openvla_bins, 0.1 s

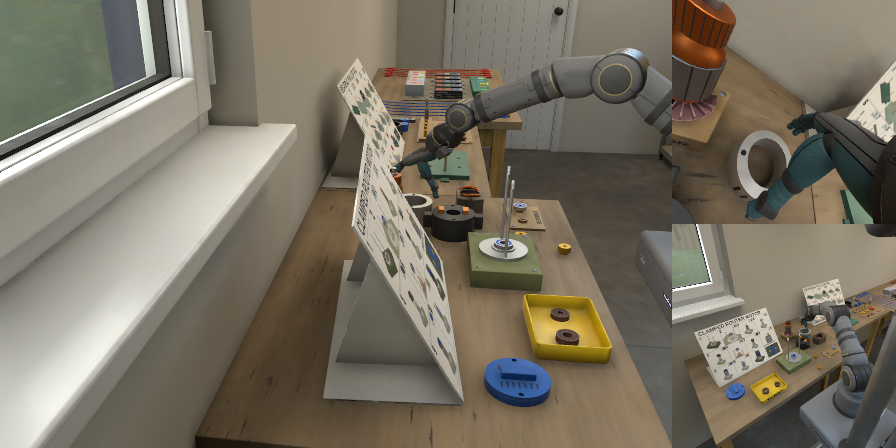R 177 -76 1447, 1 92 40, -82 -22 52, 81, tips 13 -18 99, 18 97 100, 3 97 101. Base. Camera 575, -1 -91 -40

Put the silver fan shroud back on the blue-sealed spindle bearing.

128 131 129 128 128 128 255 128 128 128 128 128 128 128 128 128 128 128 128
